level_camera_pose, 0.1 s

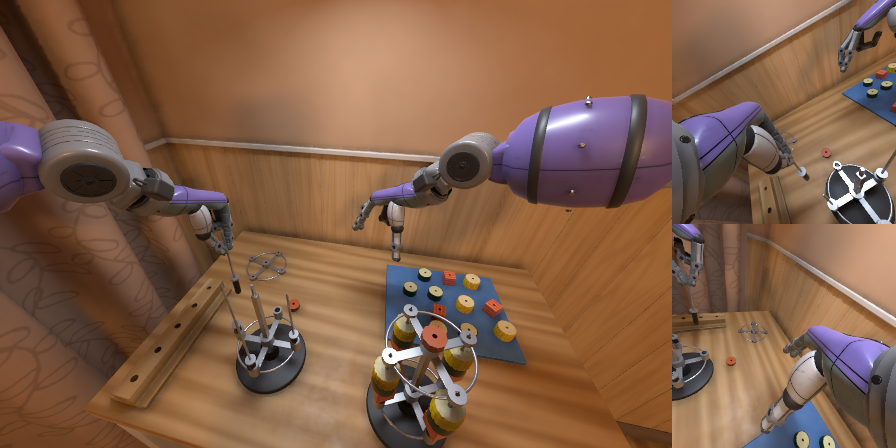R 81 309 393, -22 97 -14, -53 0 85, 96, tips 15 -12 123, 24 104 125, 6 106 125, -10 40 66. L -202 286 345, 15 99 -4, -26 0 -96, 0, tips 15 -38 124, 17 -51 125, 7 -45 63, -11 -43 55. Base. Camera 532, 0 57 82, 100 0 0
R520577348478597486447500585096t500500500i500500500m500500500r500500500 L450572336515599496474500404000t500500500i500500500m500500500r500500500 B500500500

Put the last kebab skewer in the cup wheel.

Ri499502499 L453572336515599494464500407000t502487495i502511496
